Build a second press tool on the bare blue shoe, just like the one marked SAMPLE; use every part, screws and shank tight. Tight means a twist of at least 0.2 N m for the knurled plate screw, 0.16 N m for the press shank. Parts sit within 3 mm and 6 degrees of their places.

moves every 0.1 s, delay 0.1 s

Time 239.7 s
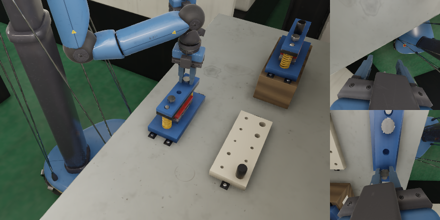C547 R521668438500600500408500538025e444622422 L519664516500600500406500465068e442622528

R500500499500547500508
R500500499500532500500
R500500500500505500500
R500500500500480500500
R499500500500460500500
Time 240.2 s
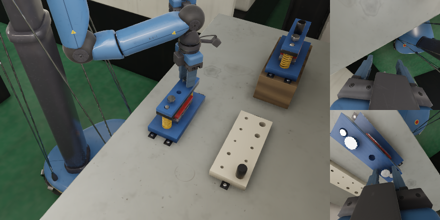C547 R521668438500600500451500587033e444622422 L519664516500600500406500465068e442622528

R499500501500447500500
R500499501500442500500
R500499500500441500500
R500500499500441500500
R500500500500441500500
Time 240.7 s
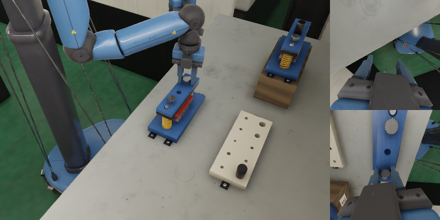C547 R521668438500600500401500511033e444622422 L519664516500600500406500465068e442622528

R500500500500441500500
R500500500500441500500
R500500500500441500500
R500500500500441500500
R500500500500441500500
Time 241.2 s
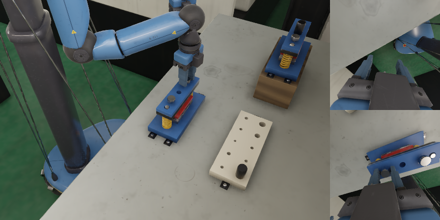C547 R521668438500600500447500415033e444622422 L519664516500600500406500465068e442622528

R499499500500440500500
R499499500500441500500
R500500500500441500500
R500500500500441500500
R500500500500441500500
